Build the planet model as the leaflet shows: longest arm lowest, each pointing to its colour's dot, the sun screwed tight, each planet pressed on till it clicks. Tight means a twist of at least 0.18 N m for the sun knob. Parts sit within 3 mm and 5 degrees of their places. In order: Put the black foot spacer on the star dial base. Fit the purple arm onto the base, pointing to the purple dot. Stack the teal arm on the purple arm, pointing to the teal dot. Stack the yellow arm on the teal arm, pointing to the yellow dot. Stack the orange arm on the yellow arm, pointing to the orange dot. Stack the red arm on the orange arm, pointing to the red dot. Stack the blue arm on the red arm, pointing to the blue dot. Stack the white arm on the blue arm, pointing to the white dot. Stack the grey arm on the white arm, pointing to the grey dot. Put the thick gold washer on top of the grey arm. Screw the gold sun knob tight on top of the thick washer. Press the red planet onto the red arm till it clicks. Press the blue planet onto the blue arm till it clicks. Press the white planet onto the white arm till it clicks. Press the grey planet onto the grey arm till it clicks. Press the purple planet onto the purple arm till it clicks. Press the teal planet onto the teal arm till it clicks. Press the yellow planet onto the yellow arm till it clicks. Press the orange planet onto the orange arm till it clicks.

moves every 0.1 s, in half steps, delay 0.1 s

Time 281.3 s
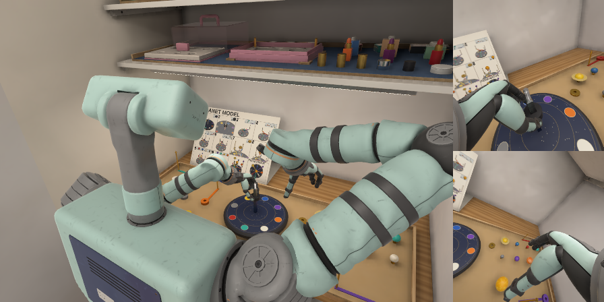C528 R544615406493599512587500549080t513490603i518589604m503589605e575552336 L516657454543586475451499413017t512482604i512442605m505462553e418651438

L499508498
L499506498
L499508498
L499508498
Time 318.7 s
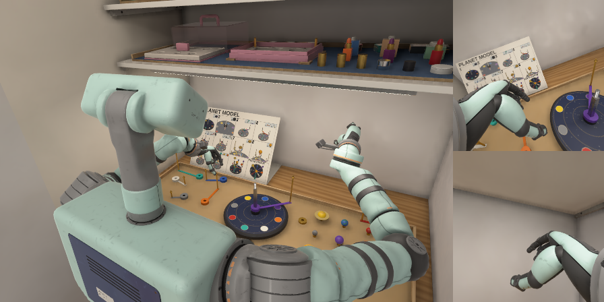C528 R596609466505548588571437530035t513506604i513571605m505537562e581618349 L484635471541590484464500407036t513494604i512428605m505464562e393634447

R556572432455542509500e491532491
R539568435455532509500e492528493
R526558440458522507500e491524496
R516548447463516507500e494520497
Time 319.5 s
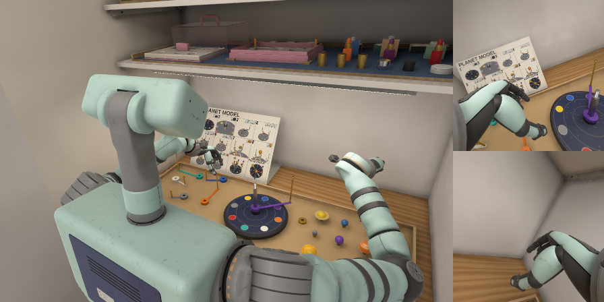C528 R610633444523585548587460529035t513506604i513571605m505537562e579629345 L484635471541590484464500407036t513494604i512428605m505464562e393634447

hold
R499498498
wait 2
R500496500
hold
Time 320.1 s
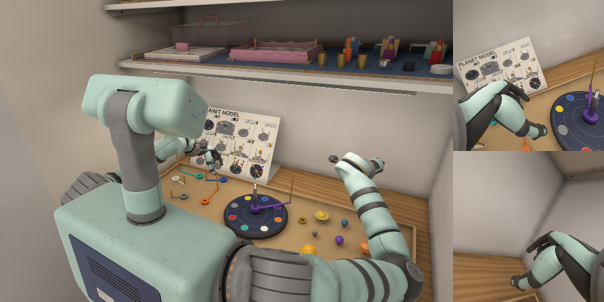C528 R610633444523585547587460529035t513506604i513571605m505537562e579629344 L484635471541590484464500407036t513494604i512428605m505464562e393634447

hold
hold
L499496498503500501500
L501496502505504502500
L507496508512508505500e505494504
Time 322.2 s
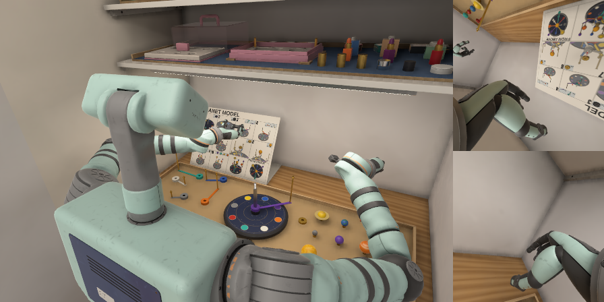C528 R610633444524585547587460529035t513506604i513571605m505537562e579629345 L502609511526471592409460513036t513494604i512428605m505464562e398606458

L515494494630534597500e498454501
L503516494628534598500e496456500
R498498497 L489536497621534597500e495458498
L474552503613536595500
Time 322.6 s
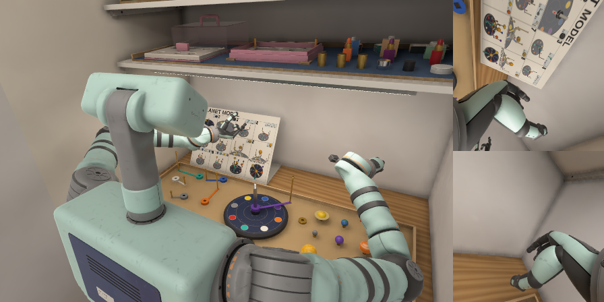C528 R610633444524585548587460529035t513506604i513571605m505537562e579629345 L507608509581447527460417461036t513494604i512428605m505464562e397595458

L457558510603536594500
L442566519591534589500
L431560525579534584500e496474497
L423556530567534579500e494472494
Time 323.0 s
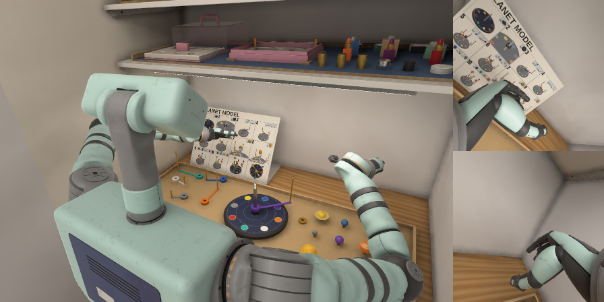C528 R610633444524585547587460529035t513506604i513571605m505537562e579629344 L498623510598513483490454412036t513494604i512428605m505464562e395587457

L419546531556530572500
L421534530547526563500
L429526524535522554500
L440518520526516543500
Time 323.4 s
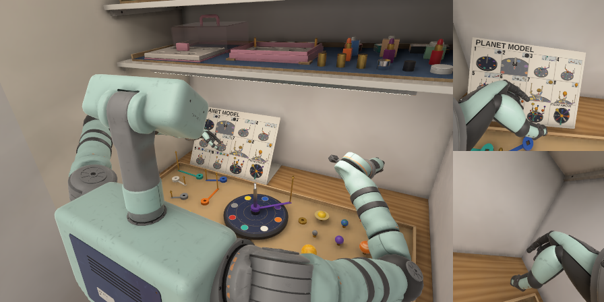C528 R610633444524585547587460529035t513506604i513571605m505537562e579629345 L480636518569570482483491402036t513494604i512428605m505464562e393582455

L456510515517512530500
L474504507510506517500
L491500500
L498498497501500502500
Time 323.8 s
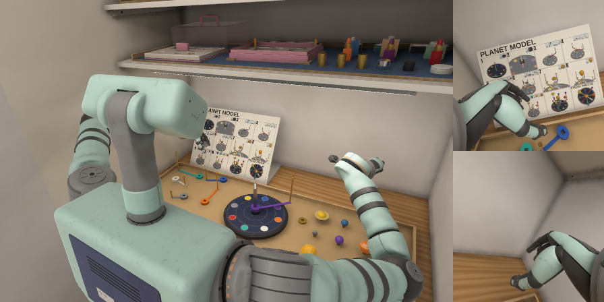C528 R610633444524585547587460529035t513506604i513571605m505537562e579629345 L469640522549586487475500403036t513494604i512428605m505464562e392580455

L501496497
hold
hold
L496502497500498500500
L490508499499494503500
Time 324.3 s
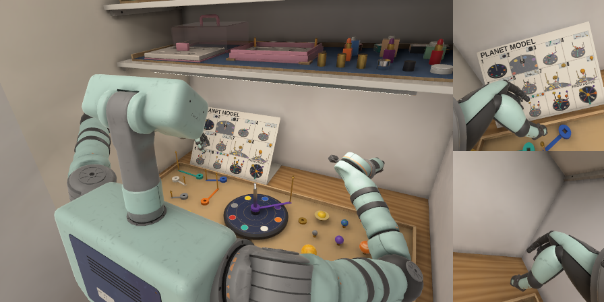C528 R610633444524585547587460529035t513506604i513571605m505537562e579629345 L469640522548587487475500403036t513494604i512428605m505464562e392580455

L479522500500488504500
L471536502501484506500
L469544501501482506500
L473546501501484506500
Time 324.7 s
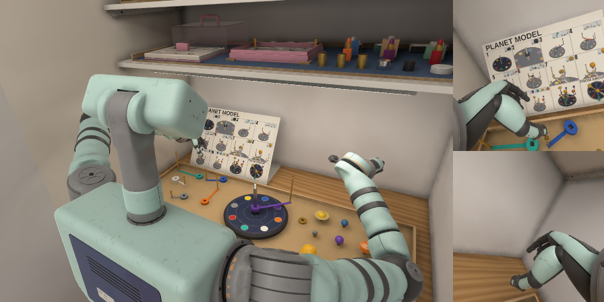C528 R610633444524585547587460529035t513506604i513571605m505537562e579629345 L465646523547588491483499401036t513494604i512428605m505464562e392579455

L476548502501486506500
L479552503500488504500
L485554502501490502500
L491554500
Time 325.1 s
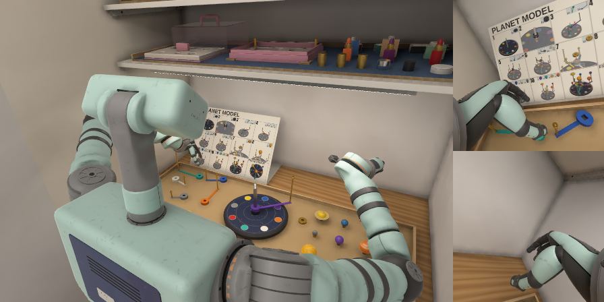C528 R610633444524585547587460529035t513506604i513571605m505537562e579629345 L459658524544590496494499400036t513494604i512428605m505464562e393582456

L493548499501496502500
L497540499
L499528498
L500516496
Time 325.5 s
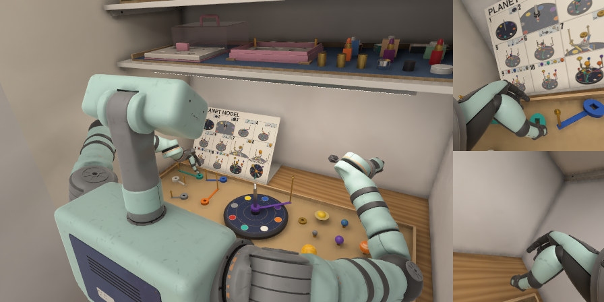C528 R610633444524585547587460529035t513506604i513571605m505537562e579629345 L458669525543590498497499400036t513494604i512428605m505464562e395590457

L500506496
hold
hold
hold
hold
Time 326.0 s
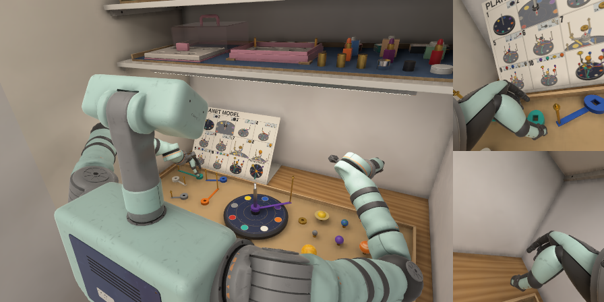C528 R610633444524585547587460529035t513506604i513571605m505537562e579629345 L458672525543590498497500400036t513494604i512428605m505464562e395592457

L500496496
L502496495
hold
L501496497
hold
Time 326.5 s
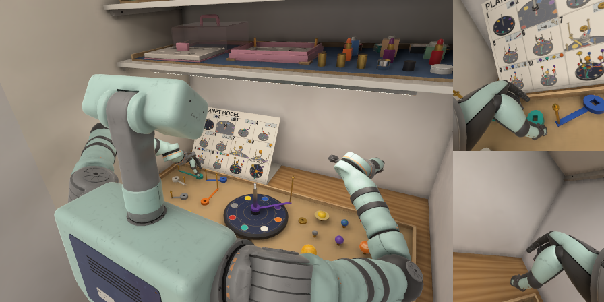C528 R610633444524585547587460529035t513506604i513571605m505537562e579629345 L458672525543590498497500400036t513494604i512428605m505464562e395592457

hold
L500500496
L498504497
L498506497
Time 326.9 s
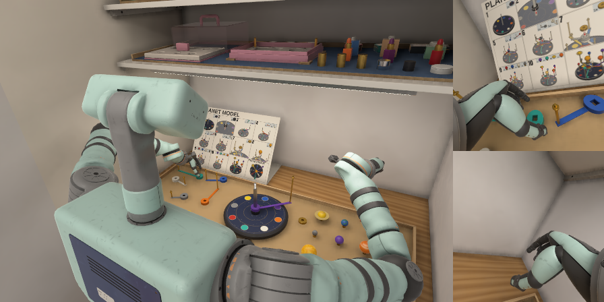C528 R610633444524585547587460529035t513506604i513571605m505537562e579629345 L458672525543590498497500400036t513494604i512428605m505464562e395592457

L498506497
L498508497
L500508496501500497500
L500506496
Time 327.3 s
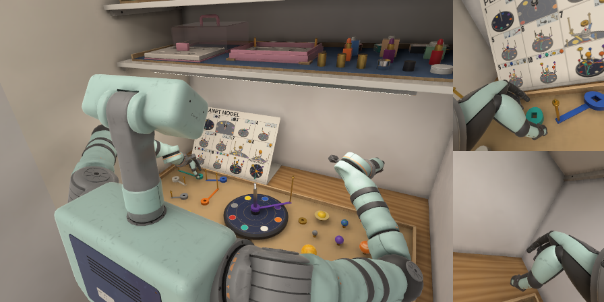C528 R610633444524585547587460529035t513506604i513571605m505537562e579629345 L458675525543590498497500400036t513494604i512428605m505464562e395594457

L498508497
L499508498
L499508498
L500506496
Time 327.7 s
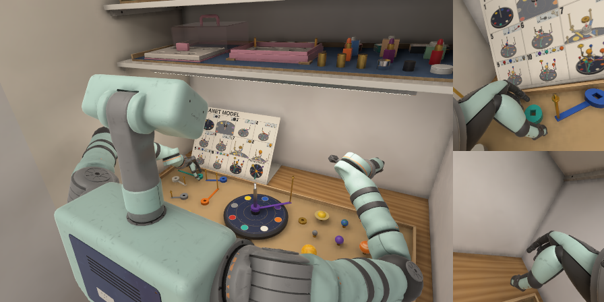C528 R610633444524585547587460529035t513506604i513571605m505537562e579629345 L457677525544590498497500400036t513494604i512428605m505464562e395596457

L500502496
hold
L499498498
hold
hold
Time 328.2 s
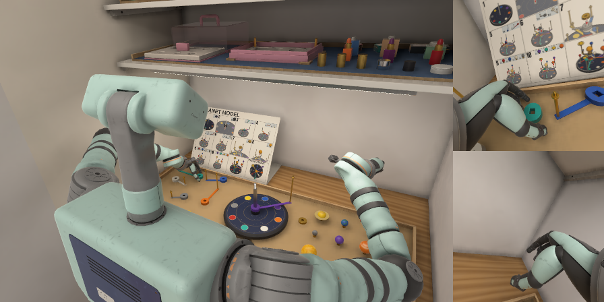C528 R610633444524585547587460529035t513506604i513571605m505537562e579629345 L457678525544590498497500400036t513494604i512428605m505464562e395597458

Lt500496500i501504500
Lt500495500i501505500
Lt500495500i501505500
Lt500495500i500505500
Lt500496500i500505500
Lt500496500i500505500
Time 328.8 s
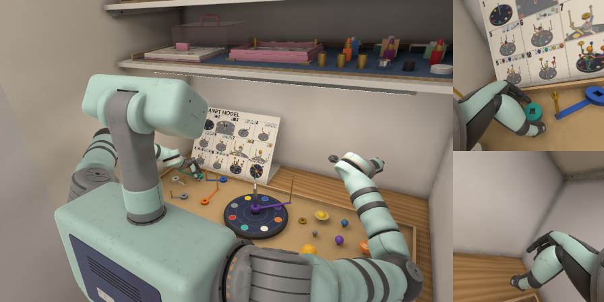C528 R610633444524585547587460529035t513506604i513571605m505537562e579629345 L457678525544590498497500400028t513489604i513433605m505464562e395598458

Lt500496500i500505500
L500496496t500496500i500505500
Lt500496500i500504500
Lt500496500i500505500
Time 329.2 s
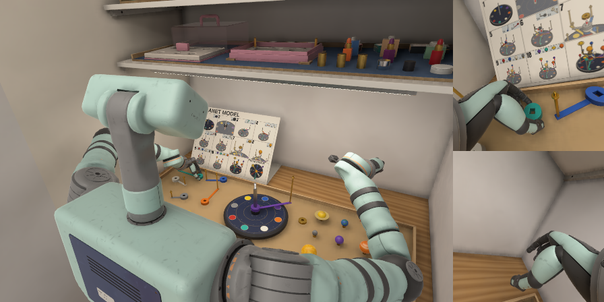C528 R610633444524585547587460529035t513506604i513571605m505537562e579629345 L457678525544590498497500400021t513485604i513439605m505464562e395597458

Lt499500500i500501500
Lt500487497i501514496m500500499
Lt501475492i503525491m500500497
Lt503468488i505531487
Lt503468488m500500497
L498494497t504467487i506533485m500500497
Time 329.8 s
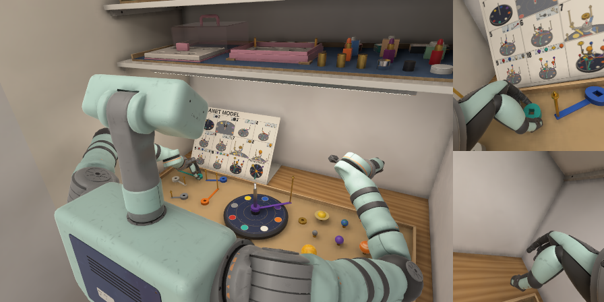C528 R610633444524585547587460529035t513506604i513571605m505537562e579629345 L457678525544590498497500400016t513482604i512442605m505464560e395597458

L498482497
L500466496500498500500t504466486m500500497e504472500
L506440490500496500500t504465485i506534483
L513416482500492500500m500500497
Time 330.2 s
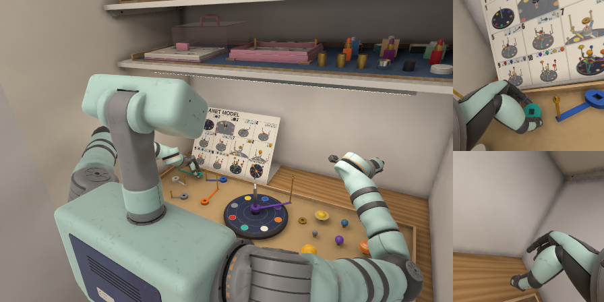C528 R610633444524585547587460529035t513506604i513571605m505537562e579629345 L457675525544590499498500400015t513481604i513442605m505464557e395594457

L522416469500484500500
L531422462499476503500
L536436454499472503500
L542446449500470500500m500499499
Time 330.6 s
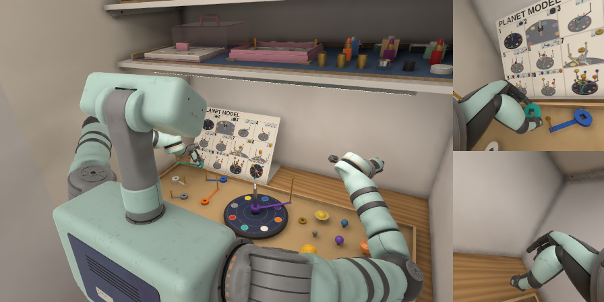C528 R610633444524585547587460529035t513506604i513571605m505537562e579628344 L462658519544590504510500400015t513481604i512442605m505464554e392584455

L543454446500468500500
L543462446499468503500e550472507
L541468447499468503500e558470506
L543472446498468501500
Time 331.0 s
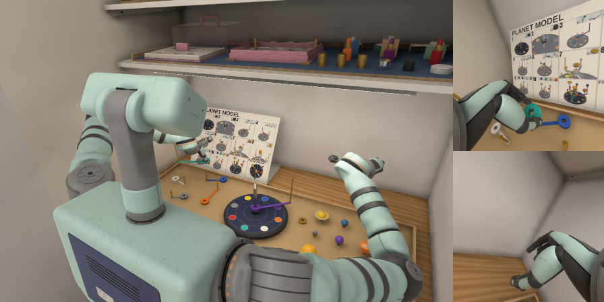C528 R610633444524585547587460529035t513506604i513571605m505537562e579629345 L471648509541590515533500406016t513481604i512442605m505463553e398577456

L545474445498468501500
L543478446499468503500
L543478446499466503500
L543482446498466501500
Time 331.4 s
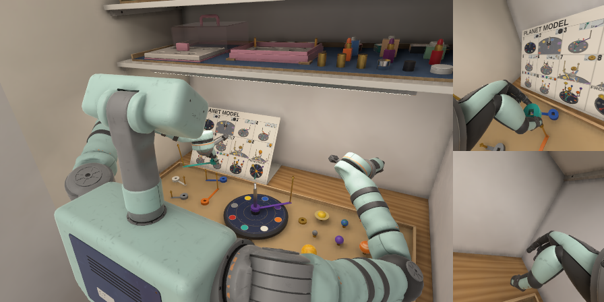C528 R610633444524585547587460529035t513506604i513571605m505537562e579629345 L480643498536590523555500417016t513481604i512442605m505463553e411572457

L545484445498468501500
L543486446499468503500
L542486449499468503500
L542488449498468501500
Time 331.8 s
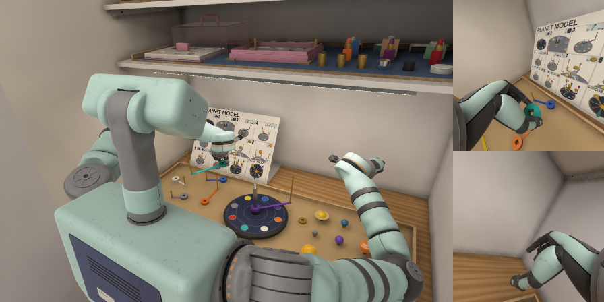C528 R610633444524585547587460529035t513506604i513571605m505537562e579629345 L489640487528591531574500433015t513481604i512442605m505463553e429569454

L542488449500468500500
L541488450500468500500
L541490450498468501500
L541490450498468501500
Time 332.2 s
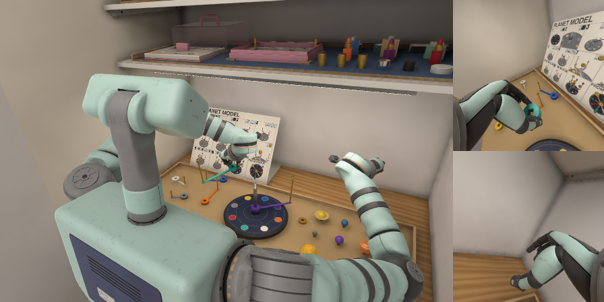C528 R610633444524585547587460529035t513506604i513571605m505537562e579629345 L499638476519591537589500454015t513481604i512442605m505463553e445569449

L541490450500468500500
L539492451500470500500
L539494451499468498500
L538496453499470498500
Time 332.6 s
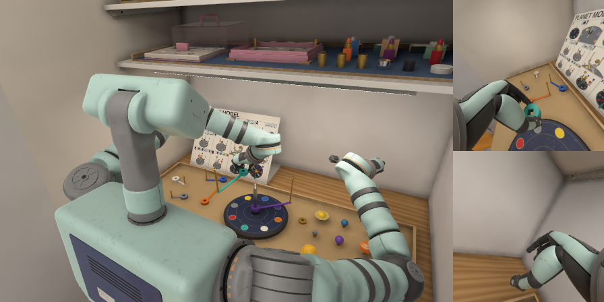C528 R610633444523585547587460529035t513506604i513571605m505537562e579629345 L508637465509591540597500477015t513481604i512442605m505463553e460570441

L532500459500474500500
L524504466500478500500
L515504478499486498500
L507502487499492498500
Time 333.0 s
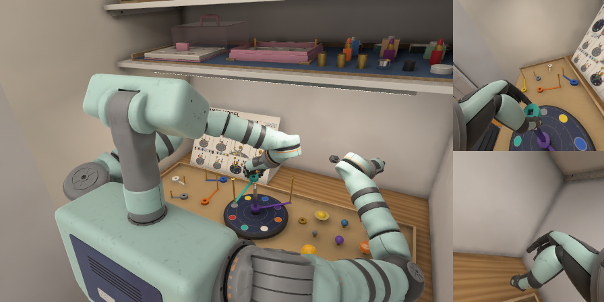C528 R610633444523585547587460529035t513506604i513571605m505537562e579629345 L516637456500592540600500499015t513481604i512442605m505463553e472575432

L501500493
hold
hold
hold
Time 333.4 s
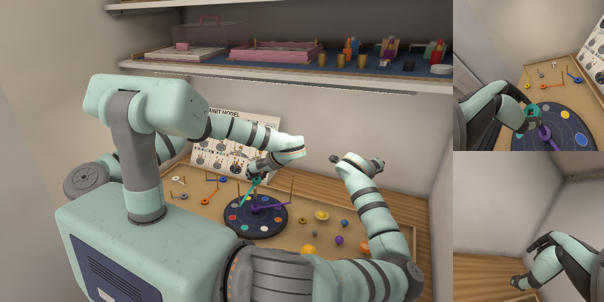C528 R610633444523585548587460529035t513506604i513571605m505537562e579629345 L518638454499592540600500502015t513481604i512442605m505463553e473576430

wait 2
L494498501
L492498502
hold
L495496498
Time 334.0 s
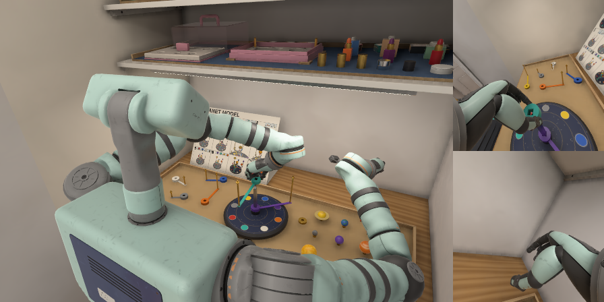C528 R610633444523585547587460529035t513506604i513571605m505537562e579629345 L517638455500592540600500502015t513481604i512442605m505463553e473576430

hold
hold
L497496499498500501500
L496496500496500500500
L495498498491500500500
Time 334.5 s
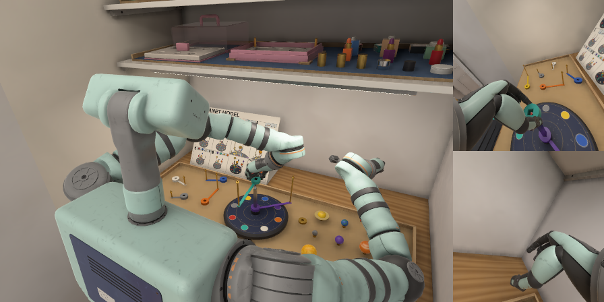C528 R610633444523585548587460529035t513506604i513571605m505537562e579629345 L517638454499592539600500502015t513481604i512442605m505463553e473576430

L493498499487500501500
L493498499487500501500
L493498499487500501500
L494502501491500500500
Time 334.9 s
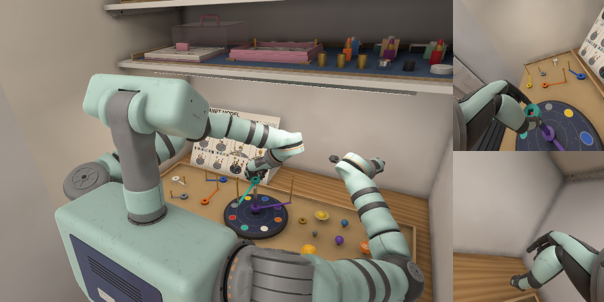C528 R610633444523585547587460529035t513506604i513571605m505537562e579629345 L517638454499595531600501502015t513481604i512442605m505463553e472576431

L496506500494500501500
L496508497
L496508497
L495508498
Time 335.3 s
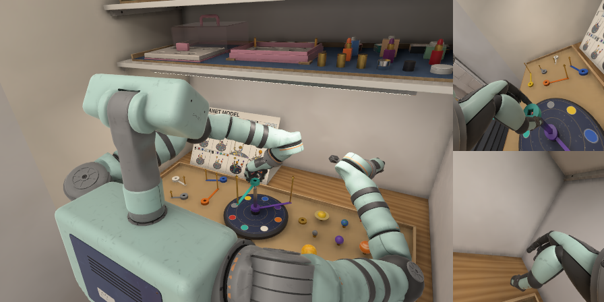C528 R610633444523585548587460529035t513506604i513571605m505537562e579629345 L517640454498597526600502502015t513481604i512442605m505463553e473578431

L495508498
L496508500
L497508499
L496508497
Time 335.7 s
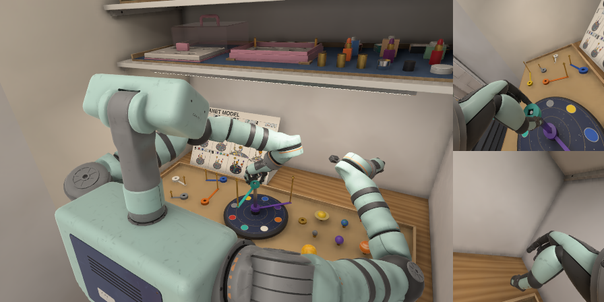C528 R610633444523585547587460529035t513506604i513571605m505537562e579629345 L516642454498597526600502502015t513481604i512442605m505463553e473580432

L495508498
L495508498
L497508499
L497508499
